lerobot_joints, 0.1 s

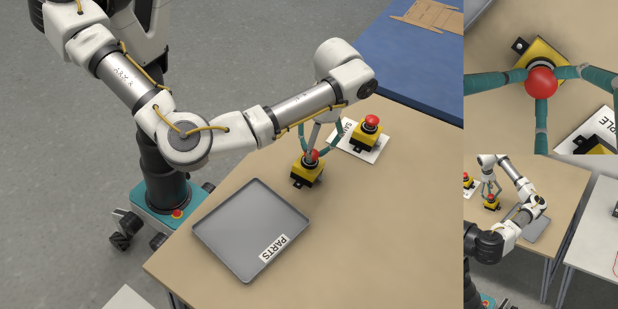R joints 67 11 -67 79 -117 102 142, 526 72 944, 0 0 -100, -14 99 0, 32, tips 0 -22 198, 21 11 199, -19 12 199. Torso joints 433. Camera 714 -591 1677, -37 55 -75, 82 57 2
{"j1.pos": 66.5, "j2.pos": 11.4, "j3.pos": -66.9, "j4.pos": 78.8, "j5.pos": -117.3, "j6.pos": 101.7, "j7.pos": 141.5, "grip.pos": 19, "thumb_x.pos": 0.0, "thumb_y.pos": -22.4, "thumb_z.pos": 198.1, "index_x.pos": 20.7, "index_y.pos": 10.5, "index_z.pos": 198.7, "middle_x.pos": -18.9, "middle_y.pos": 11.6, "middle_z.pos": 198.9, "t1.pos": 432.8}

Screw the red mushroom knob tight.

{"j1.pos": 66.7, "j2.pos": 11.3, "j3.pos": -66.8, "j4.pos": 78.7, "j5.pos": -117.2, "j6.pos": 101.9, "j7.pos": 141.8, "grip.pos": 14, "thumb_x.pos": 0.0, "thumb_y.pos": -23.4, "thumb_z.pos": 198.1, "index_x.pos": 21.7, "index_y.pos": 10.5, "index_z.pos": 198.7, "middle_x.pos": -20.0, "middle_y.pos": 11.6, "middle_z.pos": 198.9, "t1.pos": 432.8}
